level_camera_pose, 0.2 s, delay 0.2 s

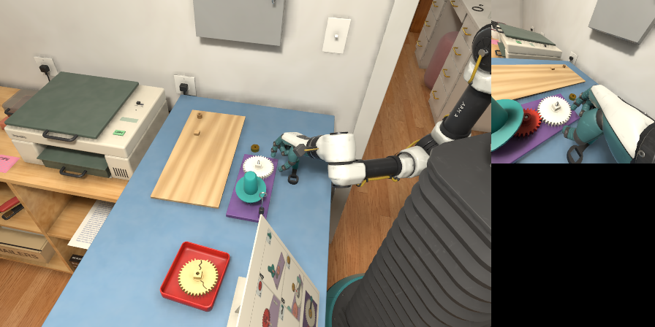R 108 716 720, -40 91 7, -39 -24 89, 22, tips 15 21 124, 15 73 126, 6 44 74, -10 40 66, -21 39 59. Base. Camera 783, 1 71 70, 100 -2 0
R527679430460591507461476589022t500500500i500500500m500500500r500500500l500500500 B500500500

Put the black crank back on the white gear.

R533679428477597504427480565022i501500500r500500499
